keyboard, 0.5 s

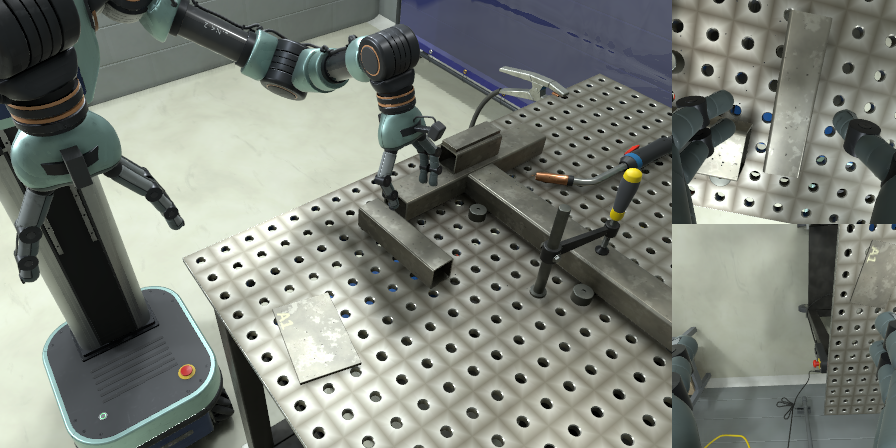R -244 414 414, 0 100 0, 83 0 56, 126, tips 0 -75 146, 12 74 147, -12 74 147. L 124 625 744, 20 96 -21, -72 0 -70, 73, tips 0 46 145, 12 -44 147, -12 -45 147. Camera 763, 0 69 72, 100 1 0

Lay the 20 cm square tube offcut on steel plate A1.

L> a7 f54 s10 e5
